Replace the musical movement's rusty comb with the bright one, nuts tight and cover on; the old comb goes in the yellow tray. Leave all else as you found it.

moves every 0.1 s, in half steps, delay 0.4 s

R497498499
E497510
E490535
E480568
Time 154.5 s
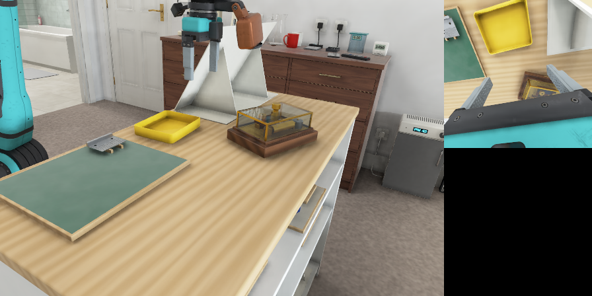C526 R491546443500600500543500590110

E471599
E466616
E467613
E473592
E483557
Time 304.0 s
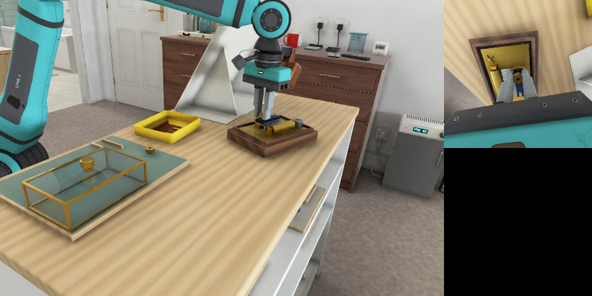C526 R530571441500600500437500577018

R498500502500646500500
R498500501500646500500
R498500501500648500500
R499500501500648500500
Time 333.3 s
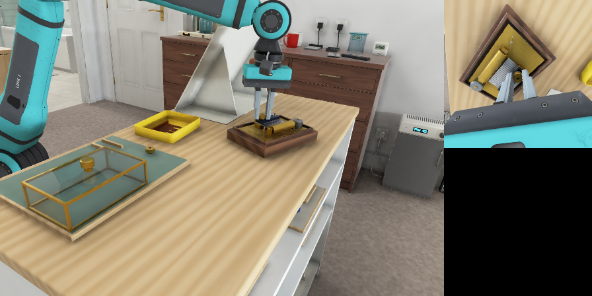C526 R530571441500600500400500500018

R497496500499646498500
R497496500500646500500
R496496498500646500500
R496496499500646500500
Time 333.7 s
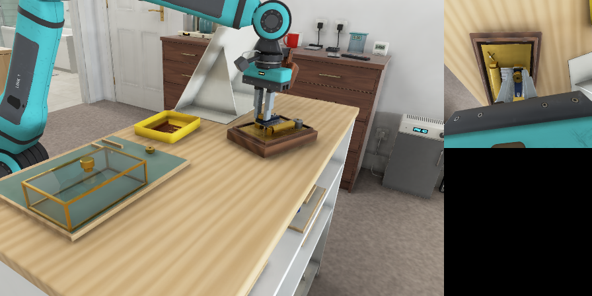C526 R530571441500600500429500571018

R496496500500646500500
R496496501500646500500
R496496500500648500500
R497494499500648500500
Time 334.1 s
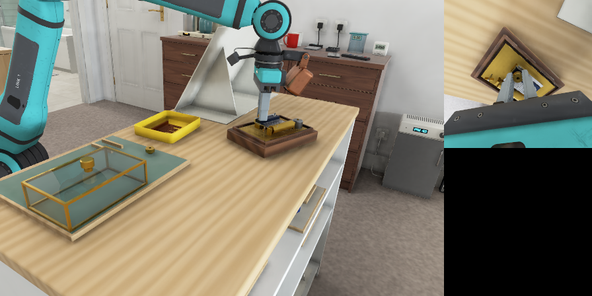C526 R530571441500600500504500600018

R497494500500648500500
R497496501500646500500
R497494501500646500500
R498494502500646500500
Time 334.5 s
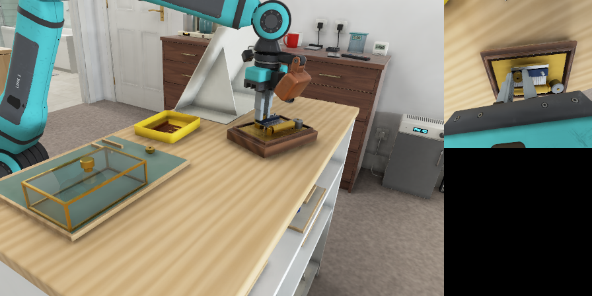C526 R530571441500600500577500564018

R498494502500634500500
R498494500500610500500
R498494501500576500500
R497494499500544500504
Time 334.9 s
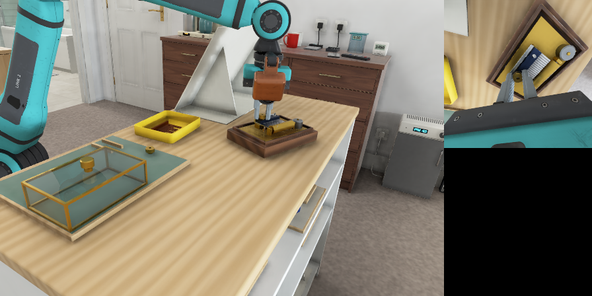C526 R530571441500600500599500486018

hold
hold
hold
hold
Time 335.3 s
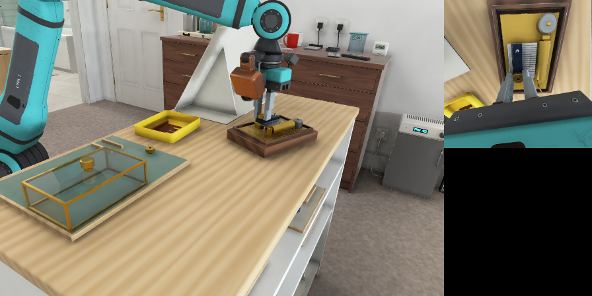C526 R530571441500600500575500433019

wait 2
R497496500500500500515
R497496500500500500513
R497496500
hold
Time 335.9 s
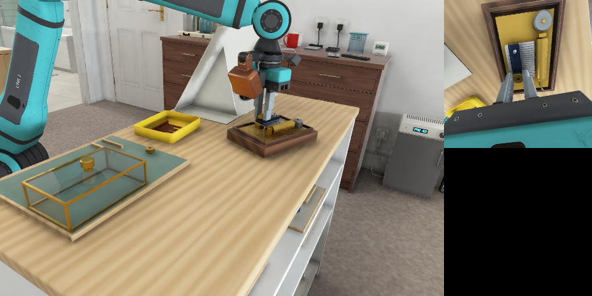C526 R530571441500600500571500430019

R497494497
R497486497
R493476496500496500500
R487466493500490500500
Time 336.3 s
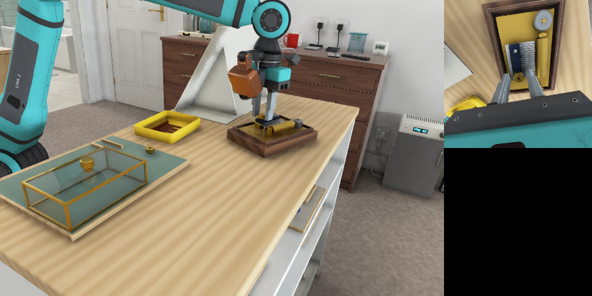C526 R530571441500600500571500429032

R465466481500472500500
R429474466500446500500
R395484452500420500500
R371488442500402500500
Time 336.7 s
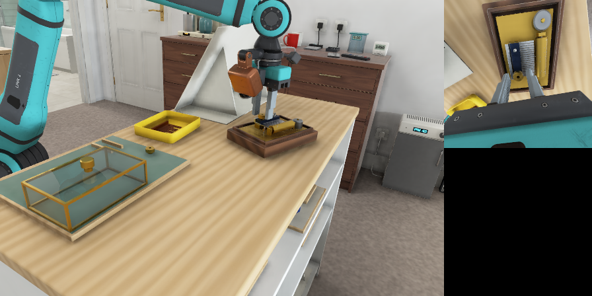C526 R530570441500600500571500430032

R362490435500392500500
R357492429500388500500
R356496427500386500500
R357498428500386500500
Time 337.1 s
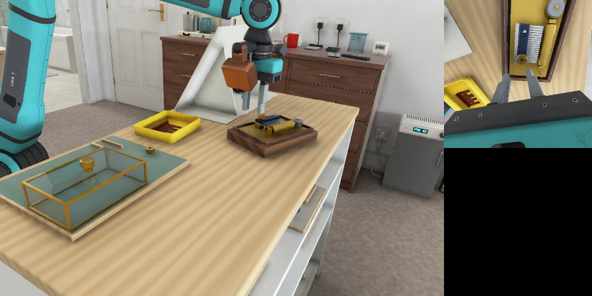C526 R521566437500600500586500450032

R358508430498386500500
R359520432498386501500
R366538436497394501500
R383552442499408502500
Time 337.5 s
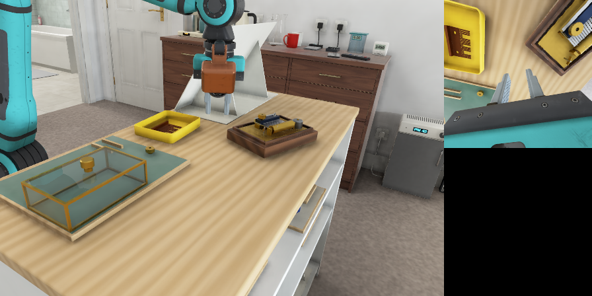C526 R499565425500600500600500509032

R413554456499430501500
R447544474498458501500
R475528488500480500500
hold
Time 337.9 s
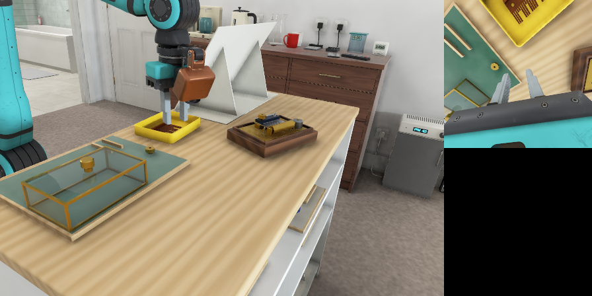C526 R476568414500600500574500567032

R496504498500498500500
hold
R500498500
hold
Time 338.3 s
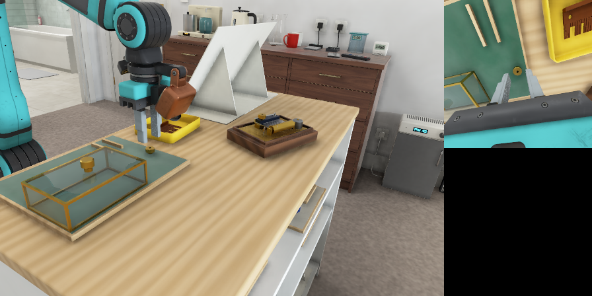C526 R465576408500600500550500587032

hold
hold
hold
R499498503
hold
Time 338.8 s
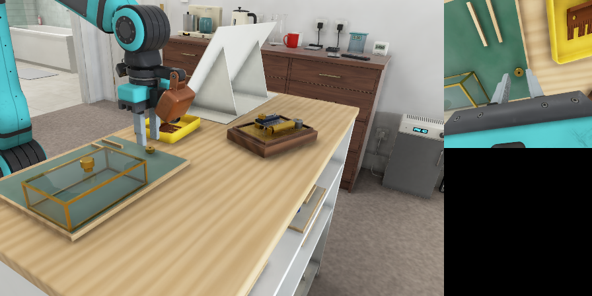C526 R464576408500600500549500587032

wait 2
R498500501
R498504501
R501514502
R501522502
R503528501
R501528502
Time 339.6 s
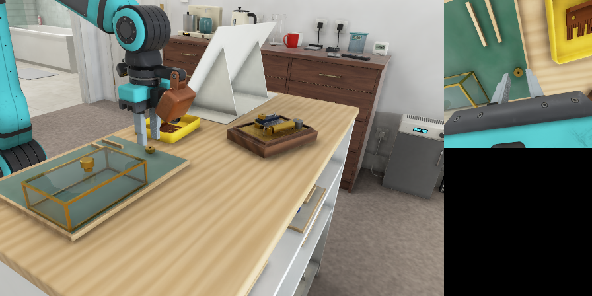C526 R465577408500600500549500587032

R501522502
R501514502
hold
hold
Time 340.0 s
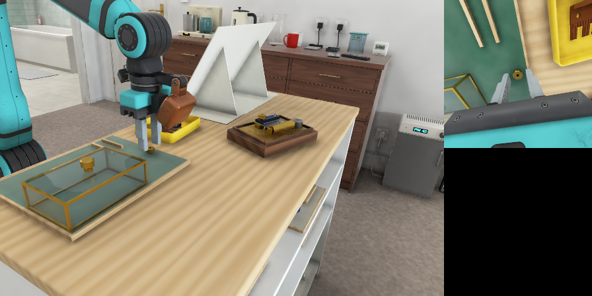C526 R465580408500600500549500587032

R498498501
R498498501500500500480
hold
hold
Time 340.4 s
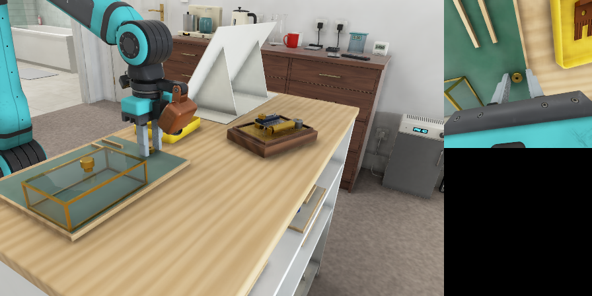C526 R465583408500600500549500587032

hold
R498492501
R497482502
R497470502
R497464502
R498468501
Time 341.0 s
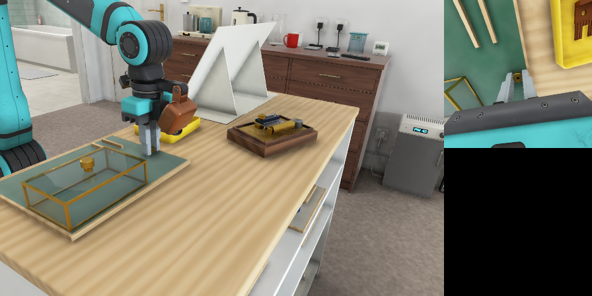C526 R465583408500600500549500587018

R498478501
hold
hold
hold
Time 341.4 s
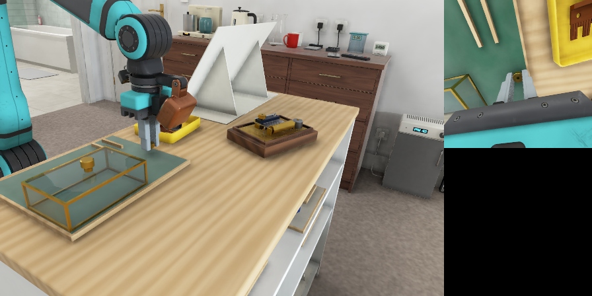C526 R465579409500600500549500587018

hold
R509488500500492500500
R522474499500478500500
R555452499500446500500
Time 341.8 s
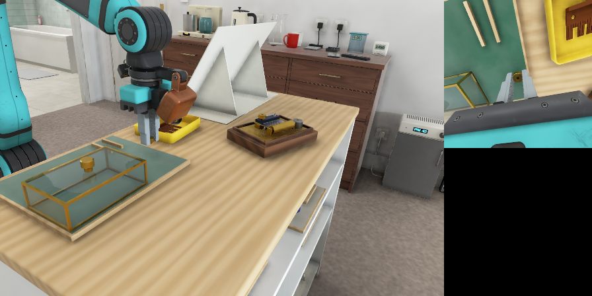C526 R465577409500600500549500587018

R587438503500414500500
R616442507500386500500
R632460511500370500500
R639480520500362500500
R640492528500360498500
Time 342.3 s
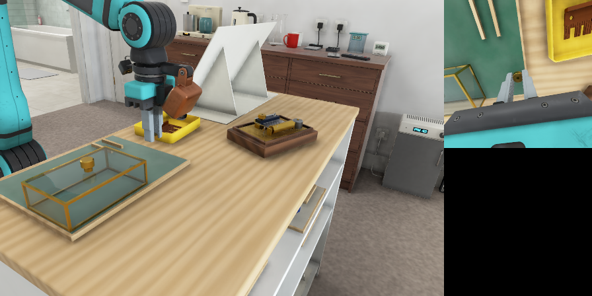C526 R468574408500600500539500592018

R636498540501360498500
R630500549501360498500
R623502562501360498500
R616504573500360500500
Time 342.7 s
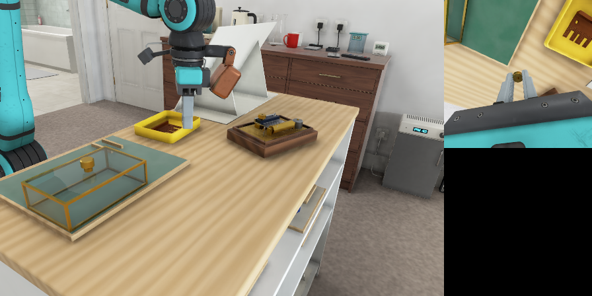C526 R489566410499600500472500596018

R607502584500360500500
R602498593500358500500
R593492605502358500500
R585490613502362500500
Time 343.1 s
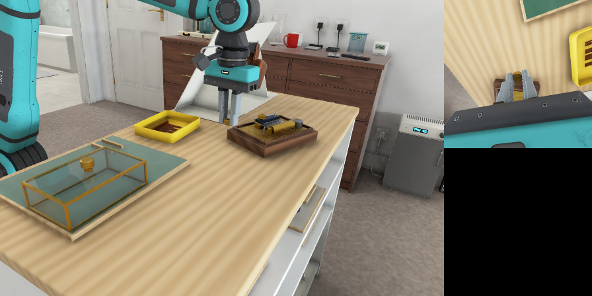C526 R511566417500600499411500546018

R569492609500374500500
R553494597500394500500
R531500566500426500500
R516502537502458499500
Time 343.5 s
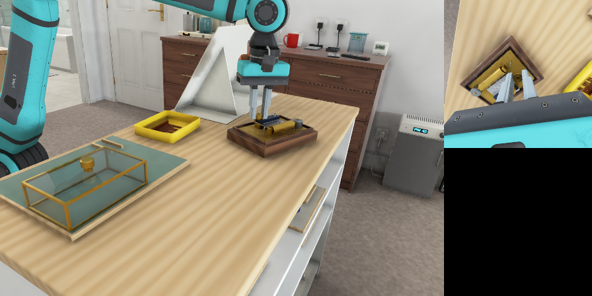C526 R528567432500600499405500468018

R505504511502482499500
R501504502
R499502498
R498500497
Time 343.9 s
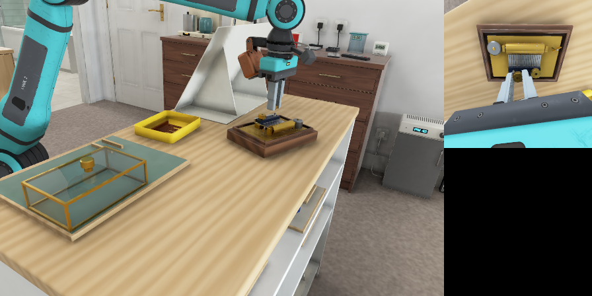C526 R538566448500600499443499418018

R496498498
hold
hold
hold
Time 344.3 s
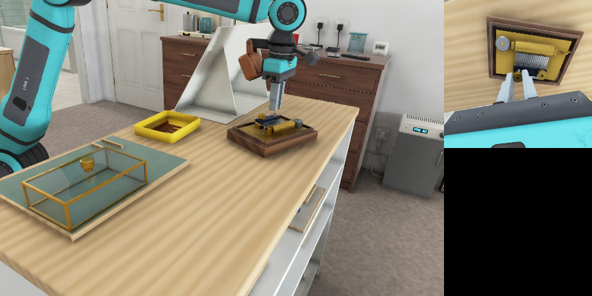C526 R539567449500600500450500414018

hold
hold
R496496498
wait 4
R499498498
